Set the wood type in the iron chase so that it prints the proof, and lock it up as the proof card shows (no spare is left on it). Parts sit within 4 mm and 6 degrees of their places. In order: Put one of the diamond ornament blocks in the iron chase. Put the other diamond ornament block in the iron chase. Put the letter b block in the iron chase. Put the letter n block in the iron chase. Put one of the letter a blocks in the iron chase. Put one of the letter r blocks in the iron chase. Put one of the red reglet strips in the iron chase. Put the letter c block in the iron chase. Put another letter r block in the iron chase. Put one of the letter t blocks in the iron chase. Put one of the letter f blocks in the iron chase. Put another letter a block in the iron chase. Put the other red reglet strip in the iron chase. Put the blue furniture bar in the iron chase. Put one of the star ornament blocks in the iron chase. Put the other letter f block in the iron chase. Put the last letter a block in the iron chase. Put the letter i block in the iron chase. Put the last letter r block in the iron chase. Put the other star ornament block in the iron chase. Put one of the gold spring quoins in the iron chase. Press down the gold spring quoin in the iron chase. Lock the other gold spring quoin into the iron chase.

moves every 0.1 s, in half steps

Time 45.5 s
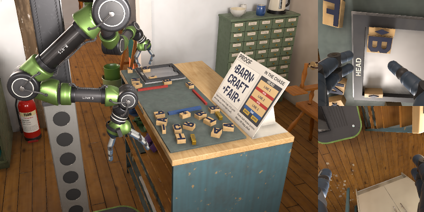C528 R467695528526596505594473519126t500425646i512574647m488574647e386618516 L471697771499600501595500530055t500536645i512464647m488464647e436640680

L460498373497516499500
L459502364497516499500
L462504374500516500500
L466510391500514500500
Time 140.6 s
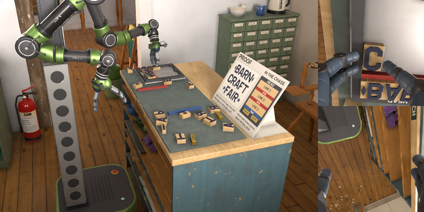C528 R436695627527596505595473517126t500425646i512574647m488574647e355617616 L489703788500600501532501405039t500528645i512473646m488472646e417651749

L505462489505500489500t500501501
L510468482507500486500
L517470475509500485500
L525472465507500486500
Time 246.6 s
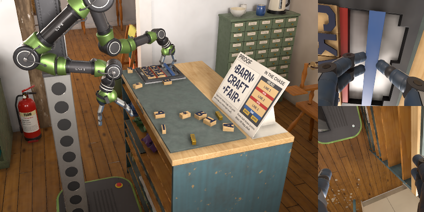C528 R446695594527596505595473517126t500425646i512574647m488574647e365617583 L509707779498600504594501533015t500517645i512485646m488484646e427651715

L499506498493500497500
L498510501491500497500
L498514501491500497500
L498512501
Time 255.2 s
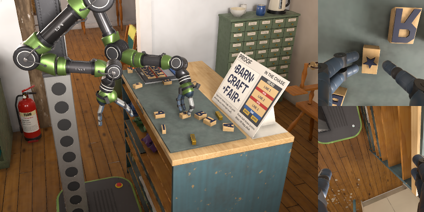C528 R447696593527596505595473517126t500425646i512574647m488574647e365617583 L529708633500600501552501415036t500526645i512473646m488473646e441647683

L498516501t500502500i500500501m500500501
Lt500503501i500499501m500499501
L500504500
hold
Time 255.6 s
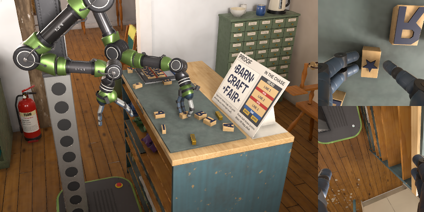C528 R447696593527596505595473517126t500425646i512574647m488574647e365617583 L529711633500600501552501415039t500528645i512473647m488473647e441647683

hold
hold
Lt500495500i500506500m500505500
hold
Lt500495500i500506500m500505500
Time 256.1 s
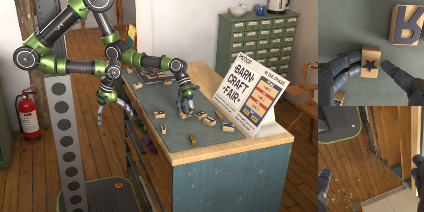C528 R447696593527596505595473517126t500425646i512574647m488574647e365617583 L529711633500600501552501415030t500524645i512477647m488477647e441647683

Lt500495500i500506500m500505500
Lt500495500i500506500m500505500
Lt500500499i500501500m500502500
L498494501t500496498i500504498m500503498
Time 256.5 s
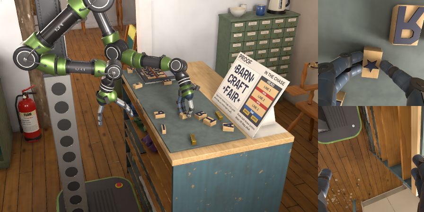C528 R446696593527596505595473517126t500425646i512574647m488574647e365617583 L529711633500600501552501415026t500523645i512480647m488479647e441647683

L498486501t500491497i500507497m500506498
L501472502t500488496i500509497m500508497
L500456500
L499444506t500490497
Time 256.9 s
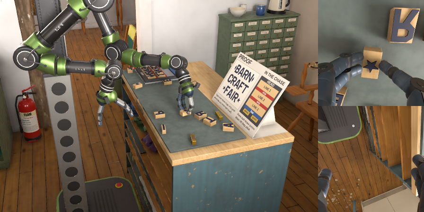C528 R447696593527596505595473517126t500425646i512574647m488574647e365617583 L529706633500600501552500415024t500521645i512481647m488480646e441647683

L500440514
L500444533500504500500
L501448557500506500500
L501458585498508501500
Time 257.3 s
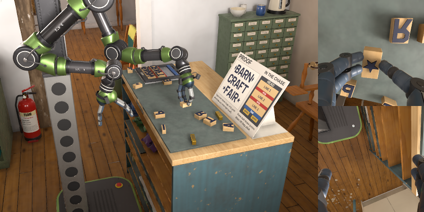C528 R446696593527596505595473517126t500425646i512574647m488574647e365617583 L529696639501600501550500414024t500521645i512481647m488480646e440648685

L500470613499510503500
L499482630501512502500
L501490636501514502500
L499494637500514500500
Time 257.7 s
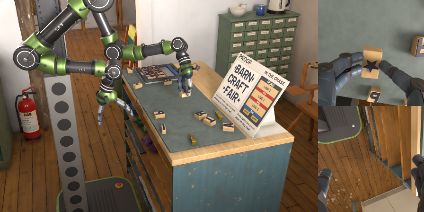C528 R446696593527596505595473517126t500425646i512574647m488574647e365617583 L529693661500600500544500410024t500521645i512481647m488480646e438649691

L500494639500514500500
L500496641500512500500
L500496641501512502500
L500502631501512502500
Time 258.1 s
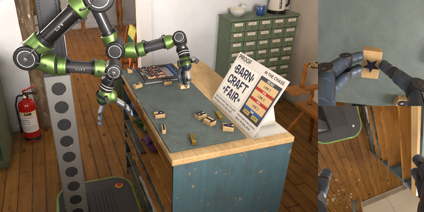C528 R446696593527596505595473517126t500425646i512574647m488574647e365617583 L530693685500600500537500407024t500521645i512481647m488480646e438649698

L501512614503512501500
L501522588
L502530561502506499500
L500528536
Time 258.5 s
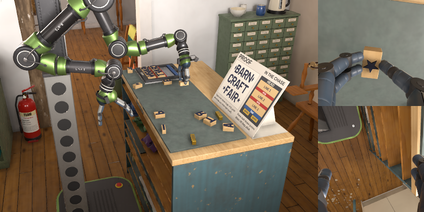C528 R447695594527596505595473517126t500425646i512574647m488574647e365617583 L530697699500600500532500405024t500521645i512481647m488480646e439649703

hold
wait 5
L499500498
hold
hold
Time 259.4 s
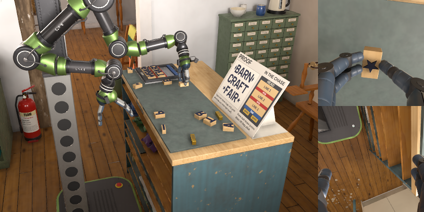C528 R447696593527596505595473517126t500425646i512574647m488574647e365617583 L530698700500600501532501405024t500521645i512481647m488480646e439649703

L497498499
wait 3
B500502500
B500508500
B500511500
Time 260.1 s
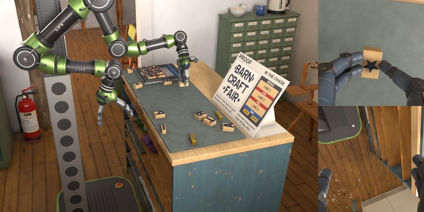C528 R446696594526596505595473517126t500425646i512574647m488574647e365617584 L530698701500600501532501405024t500521645i512481647m488480646e439649705

B500508500
hold
B500501500
B500501500
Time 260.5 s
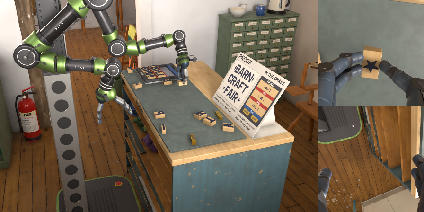C528 R445695598527596505595473517126t500425646i512574647m488574647e364617587 L529698705500600500532500405024t500521645i512481647m488480646e438649707

B500503500
B500504500
B500505500
B500506500
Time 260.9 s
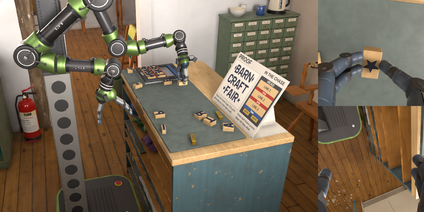C528 R445696598526596505595473517126t500425646i512574647m488574647e364617588 L529698705500600501532501405024t500521645i512481647m488480646e438649708

B500507500
B500507500
B500507500
B500508500
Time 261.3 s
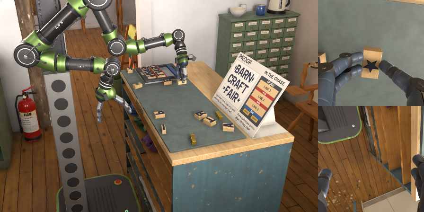C528 R444695601527596505595473517126t500425646i512574647m488574647e363617591 L528698708500600501532500405024t500521645i512481647m488480646e437649711

B500509500
B500510499
B500510499
B500510500
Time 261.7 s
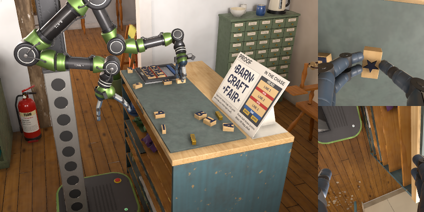C528 R443696605527596505595473517126t500425646i512574647m488574647e361617595 L526698712500600501532501405024t500521645i512481647m488480646e436649715

B501510500
B501511500
B500511500
B500510500
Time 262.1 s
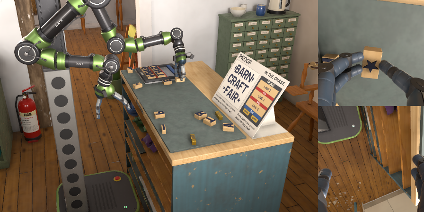C528 R442696610526596505595473517126t500425646i512574647m488574647e360617600 L525698717500600501532501405024t500521645i512481647m488480646e435649720

B500510500
B500510500
B500510500
B500510500
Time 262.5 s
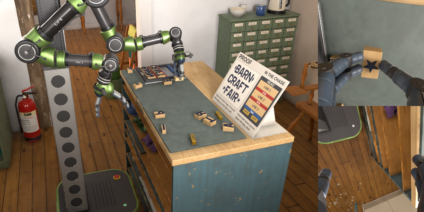C528 R440695614527596505595473517126t500425646i512574647m488574647e359617604 L524698721500600501532500405024t500521645i512481647m488480646e433649724

B500510500
B500509500
B500508500
B500508500
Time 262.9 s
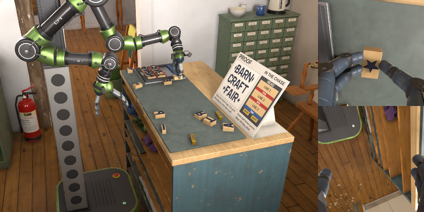C528 R439695618527596505595473517126t500425646i512574647m488574647e358617608 L523698725500600501532500405024t500521645i512481647m488480646e432649728

B500507500
B500506500
B500506500
B500505500
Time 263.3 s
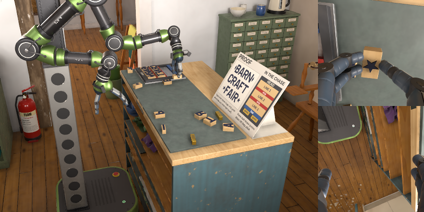C528 R438696621527596505595473517126t500425646i512574647m488574647e357617611 L522698728500600501532500405024t500521645i512481647m488480646e431649731

B500504500
B500503500
hold
B500501500
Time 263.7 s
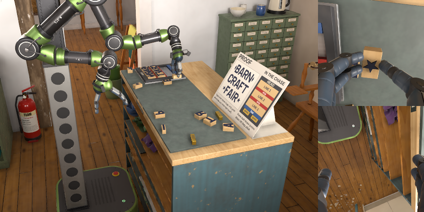C528 R438695622527596505595473517126t500425646i512574647m488574647e357617612 L522698729500600501532500405024t500521645i512481647m488480646e431649732

hold
hold
hold
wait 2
Lt500491498i500510497
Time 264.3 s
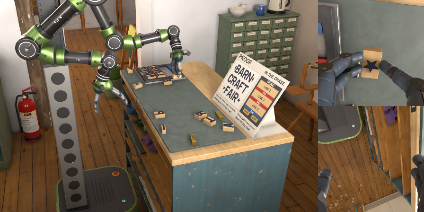C528 R438695622527596505595473517126t500425646i512574647m488574647e356617612 L522698729500600501532500405024t500521645i512481647m488480646e431649732

hold
hold
hold
hold
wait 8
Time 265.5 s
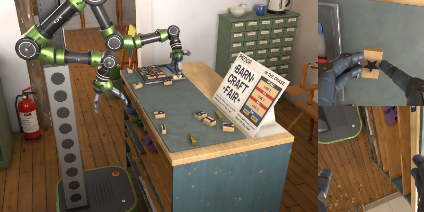C528 R438696622527596505595473517126t500425646i512574647m488574647e356617612 L522698729500600501532500405024t500521645i512481647m488480646e431649732

B499505500
B498514500
B497526500
B495537500
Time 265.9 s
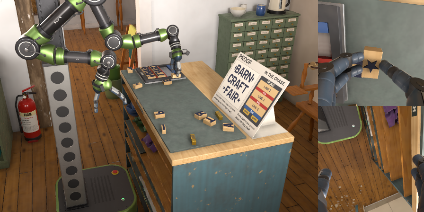C528 R436696626526596506595473517126t500425646i512574647m488574647e354617617 L520698733500600501532501405024t500521645i512481647m488480646e428649737

B494547500
B493554500
B493558500
B492560500
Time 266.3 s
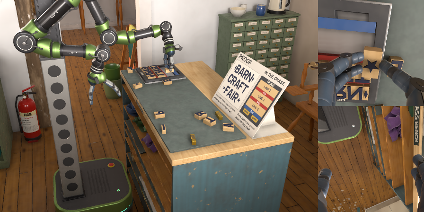C528 R426695649527596505595473517126t500425646i512574647m488574647e345617638 L509698756500600501532500405024t500521645i512481647m488480646e419649758

B492561500
B492558500
B493553501
B494546501
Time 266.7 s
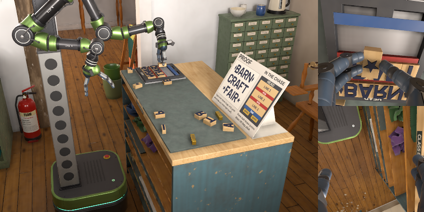C528 R415695673527596505595473517126t500425646i512574647m488574647e334617662 L499698779500600500532500405024t500521645i512481647m488480646e408649782

B495538500
B497527500
B498516500
hold
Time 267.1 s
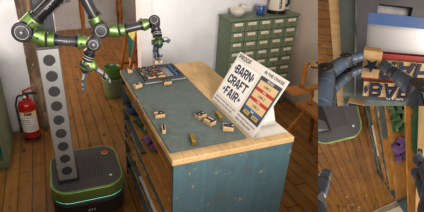C528 R410695685527596505595473517126t500425646i512574647m488574647e329618674 L493698792501600500532500405024t500521645i512481647m488480646e403649794

hold
hold
hold
hold
